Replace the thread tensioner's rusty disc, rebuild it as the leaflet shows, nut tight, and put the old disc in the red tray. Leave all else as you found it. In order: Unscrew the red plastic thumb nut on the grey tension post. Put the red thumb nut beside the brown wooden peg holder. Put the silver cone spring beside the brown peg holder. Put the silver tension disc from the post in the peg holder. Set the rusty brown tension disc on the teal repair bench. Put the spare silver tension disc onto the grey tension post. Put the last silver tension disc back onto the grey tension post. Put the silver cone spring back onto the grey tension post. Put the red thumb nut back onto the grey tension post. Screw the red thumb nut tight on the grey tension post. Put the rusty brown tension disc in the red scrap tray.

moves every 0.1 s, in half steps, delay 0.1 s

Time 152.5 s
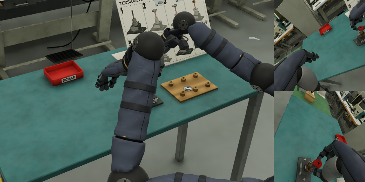C536 R515684534501600499400500492011t516529624i516564625m506545563r490543556l478542551e605669513 L493655468500600500567500425096t515512623i521394624m504394625r487393622l472396602e498666398

hold
hold
R500498500
hold
R500496500
hold
R500500500
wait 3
Rt499512497
hold
hold
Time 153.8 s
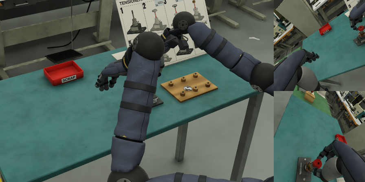C536 R515684534501600499400501492011t516529624i516564625m506545563r490543556l478542551e605669513 L493655468500600500567500425096t515512623i521394624m504394625r487393622l472396602e498666398

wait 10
Rt501509498i501492498
Rt500503499i500498499
Rt500499500i500501500
Rt500498500i500502500
Rt500498500i500502500
Rt500498500
hold
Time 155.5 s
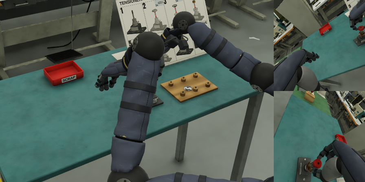C536 R515684534501600499400501492016t516526624i516567625m506545563r490543556l478542551e605669513 L493655468500600500567500425096t515512623i521394624m504394625r487393622l472396602e498666398

Ri500501500m500499504r500499502l500499501
Rm500498507r500498506l500500503
Rt499500500m500498507r500499504l500499504
Ri499501500m500500503r500497504
Rm500500502r500498504l501498505
